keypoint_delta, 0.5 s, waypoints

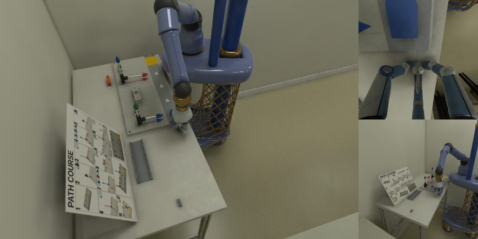R 6 850 659, 0 100 1, 97 0 -23, 21, tips 0 -20 147, 16 9 148, -16 9 148. Base. Camera 868, -1 77 64, 100 1 0

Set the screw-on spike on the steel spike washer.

R500500500517501496483501504t500512494i486492491m514492491 B500500500
